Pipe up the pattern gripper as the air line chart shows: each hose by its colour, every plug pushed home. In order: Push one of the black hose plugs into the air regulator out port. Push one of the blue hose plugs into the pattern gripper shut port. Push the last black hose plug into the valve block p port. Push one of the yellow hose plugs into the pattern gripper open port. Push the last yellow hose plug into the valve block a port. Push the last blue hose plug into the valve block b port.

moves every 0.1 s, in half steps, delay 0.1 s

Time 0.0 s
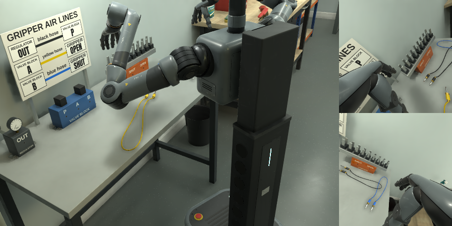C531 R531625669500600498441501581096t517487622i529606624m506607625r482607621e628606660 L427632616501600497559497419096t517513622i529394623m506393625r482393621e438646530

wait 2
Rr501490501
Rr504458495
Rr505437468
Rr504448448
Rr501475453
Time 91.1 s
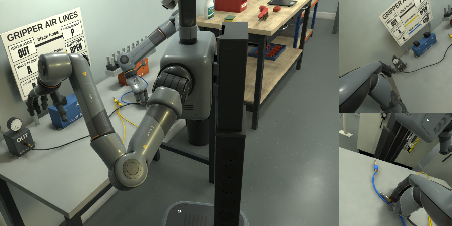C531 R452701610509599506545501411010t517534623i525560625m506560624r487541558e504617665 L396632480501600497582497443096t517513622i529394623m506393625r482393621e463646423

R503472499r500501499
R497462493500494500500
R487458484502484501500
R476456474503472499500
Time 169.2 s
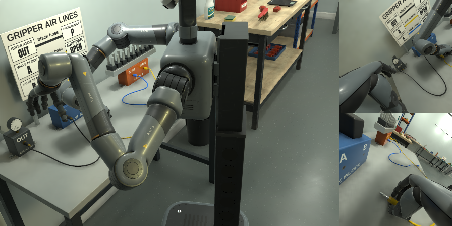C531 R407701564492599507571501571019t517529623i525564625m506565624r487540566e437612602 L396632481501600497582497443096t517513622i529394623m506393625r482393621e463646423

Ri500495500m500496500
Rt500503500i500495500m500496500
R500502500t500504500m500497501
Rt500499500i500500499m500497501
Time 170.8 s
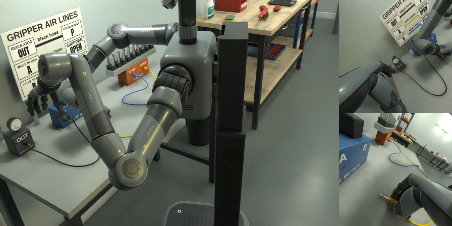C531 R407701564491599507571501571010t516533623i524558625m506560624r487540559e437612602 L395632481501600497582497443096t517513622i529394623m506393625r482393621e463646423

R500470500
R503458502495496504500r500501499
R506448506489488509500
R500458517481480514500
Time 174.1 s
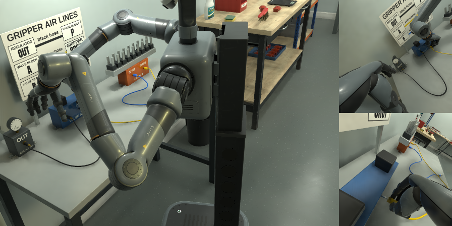C531 R388690580475596490555522581009t517534623i524558625m506559624r486543556e442602618 L395632481501600497582497443096t517513622i529394623m506393625r482393621e463646423

R478498514
R476498515
R476500515
R474500517
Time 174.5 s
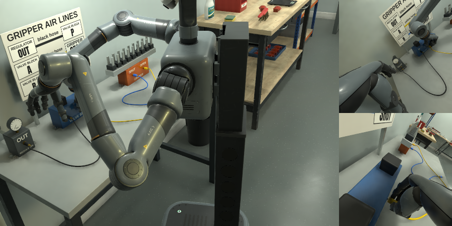C531 R385690582475596490555522581008t516534623i524558625m506559624r486543556e441603618 L396632480501600497582497443096t517513622i529394623m506393625r482393621e463646423

R476502515
R477502513
R478500514
hold
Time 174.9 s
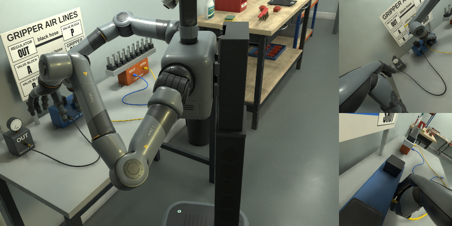C531 R383690583476597490555522581008t515534623i524558625m506559624r486543556e441604617 L396631480501600497582498443096t517513622i529394623m506393625r482393621e463646423

hold
R491502506t508532485m500486493
R497502501
R504502498
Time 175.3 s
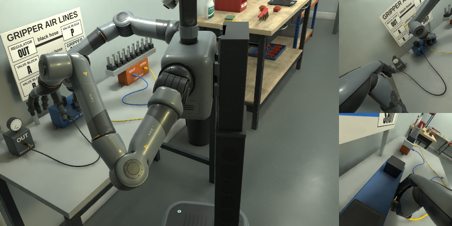C531 R383690583475596490555522581008t513534623i524558625m506559624r486543556e441604617 L396632480501600497582497443096t517513622i529394623m506393625r482393621e463646423

R509502494
R509502494
hold
hold
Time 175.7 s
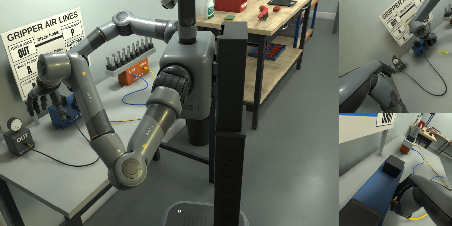C531 R383690583474596491555522581008t514534623i524558625m506559624r486543556e441603618 L395632481502600497582497443096t517513622i529394623m506393625r482393621e463646423

hold
Rt505532485
hold
hold
R503498499500500500500
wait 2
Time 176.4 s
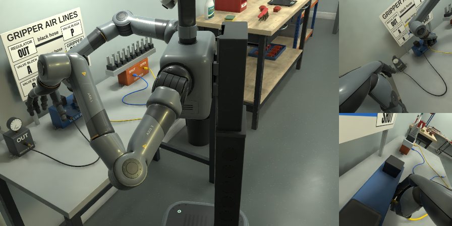C531 R383690583474596491555522581008t514534623i524558625m506559624r486543556e441603618 L395632481502600497582497443096t517513622i529394623m506393625r482393621e463646423

hold
R500498500500500500500
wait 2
R503500499
Rt504523491i499487495m500490495
R505502496t501507498i500496499m500497499
R507502493498500499500t500499500i500501500m500501500
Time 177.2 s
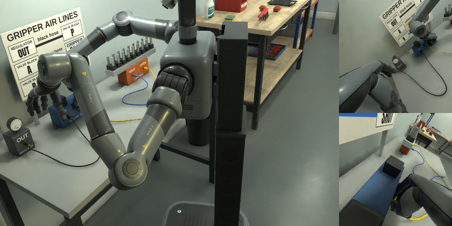C531 R383690583474596491555522581008t513534623i524558625m506559624r486543556e441603618 L395632481502600497582497443096t517513622i529394623m506393625r482393621e463646423

R507502493t500499500i500501500m500501500
Rt499499500i500502500m500502500
Rt499498500i500502500m500502500
Rt500495500i501508500m500506500r500499502
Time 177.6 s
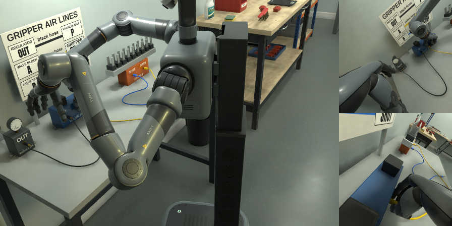C531 R384690583474596491555523580013t514532623i525560625m506561624r486543556e441603618 L395632481501600497582497443096t517513622i529394623m506393625r482393621e463646423

Rt502493500i501509499m500507500r500499505
Rt503495500i501506499m500505500r500499505
Rr500499505
Rr500499505
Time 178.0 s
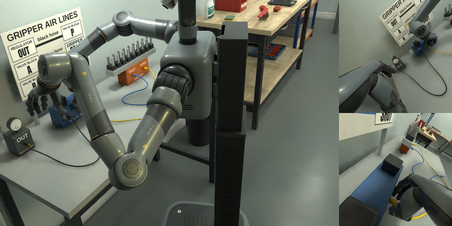C531 R384690582474596490555523580026t515526623i525568625m506568624r487542560e441603618 L395632481502600497582497443096t517513622i529394623m506393625r482393621e463646423

Rt501500500r500499505
hold
R503494499
R506486499
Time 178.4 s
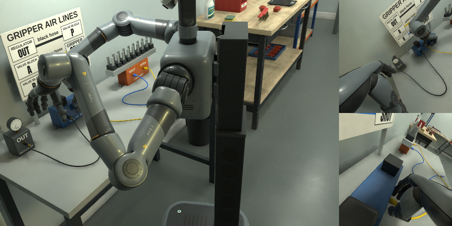C531 R384690582474596490555523580027t517525623i525568624m506568624r487540566e441603618 L395632481501600497582497443096t517513622i529394623m506393625r482393621e463646423

R508476498
R515470496
R537470481
R562472469501502498500
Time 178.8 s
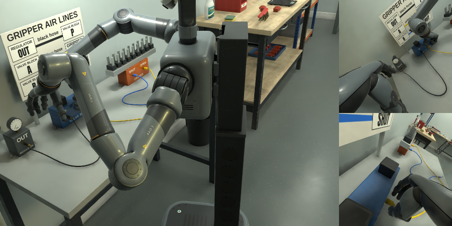C531 R386686582474596490555523580027t517525623i525568624m506568624r487540567e442600619 L395632481502600497582497443096t517513622i529394623m506393625r482393621e463646423

R580474467501518498500
R589476476502536497500
R592482492502550494500
R589490507502558494500
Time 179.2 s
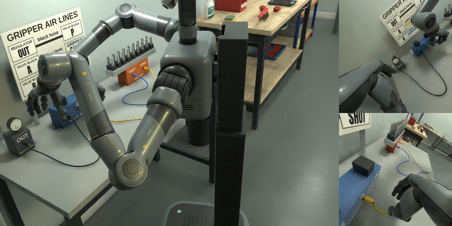C531 R402680576474596495565522573027t517525623i525568624m506568624r487540567e445596622 L395632480502600497582497443096t517513622i529394623m506393625r482393621e463646423

R586498522502562494500
R585502531500562493500e533498551
R582502536500562493500
R580502535500562493500
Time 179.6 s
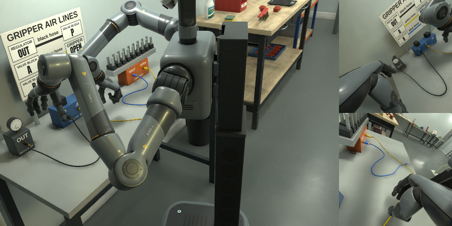C531 R420679580477597506591518538027t517525623i525568624m506568624r487540567e450595632 L395632481502600497582497443096t517513622i529394623m506393625r482393621e463646423

R580504535498562492500
R579504536498564492500
R580504539497564493500
R583504541497562493500
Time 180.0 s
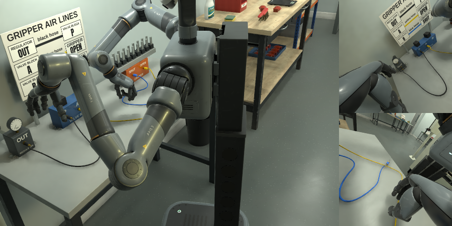C531 R437680588487598514599514493027t517525623i525568624m506568624r487540567e463596645 L395632481502600497582497443096t517513622i529394623m506393625r482393621e463646423

R584504540497562493500
R582504539496562495500
R581504538494560494500
R582504539493560496500
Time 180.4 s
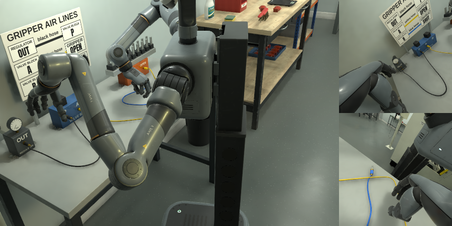C531 R455681597497599516585510449027t517525623i525568624m506568624r487540567e486596659 L395632481502600497582497443096t517513622i529394623m506393625r482393621e463646423

R582504539495562497500
R580502539495562497500
R581504540495560497500e676494464
R580510539494558498500
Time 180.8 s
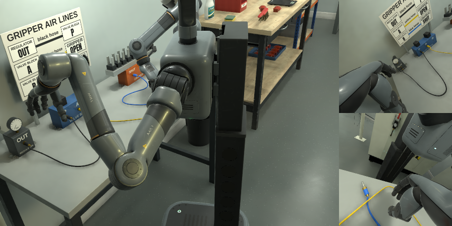C531 R473681605506599511553506416027t517525623i525568624m506568624r487540567e521595661 L395632481502600497582497443096t517513622i529394623m506393625r482393621e463646423

R571518534496556499500
R560524529497546498500
R540536520498526499500e534476467
R521540512e488478499
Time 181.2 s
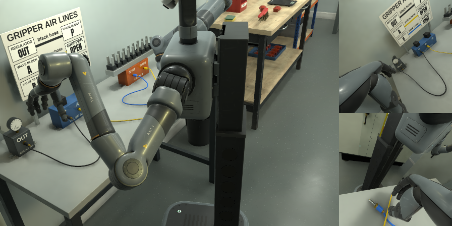C531 R489685613510599503516502401027t517525623i525568624m506568624r487540567e551593647 L396632481501600497582497443096t517513622i529394623m506393625r482393621e463646423

R508526506
hold
hold
hold
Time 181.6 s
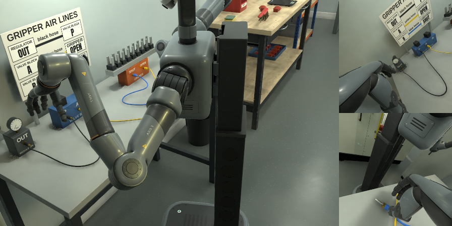C531 R492691614510599503512502401027t517525623i525568624m506568624r487540567e550590647 L395632481502600497582497443096t517513622i529394623m506393625r482393621e463646423

hold
R496520502498502499500
R494538506
R497542505499502497500
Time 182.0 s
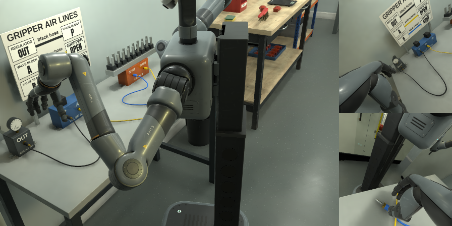C531 R492692614510599503511501401027t517525623i525568624m506568624r487540567e548590648 L396632480501600497582497443096t517513622i529394623m506393625r482393621e463646423

R499538502e460502524
R500530500e466500518
R500520500
R500510500
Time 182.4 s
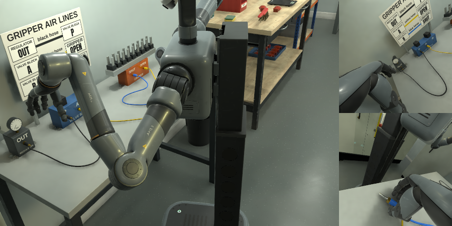C531 R492700615512599502511501401027t517525623i525568624m506568624r487540567e540591653 L395632481501600497582497443096t517513622i529394623m506393625r482393621e463646423

hold
Rt500503500i500499500
Rt501507498i500497499m500499500r500500498
Rt501512498i500495499m500497500r500500497
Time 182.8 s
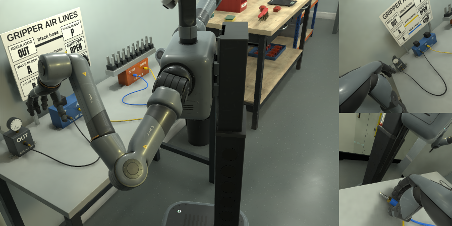C531 R492701615511599502511501401026t517525623i525568624m506567623r487540567e539591654 L396632480501600497582497443096t517513622i529394623m506393625r482393621e463646423

Rt501516496i499493499m500494499
R499502502i500495499m500494499r500500497
R501500503t501509497i500494499m500494499r500500497
hold
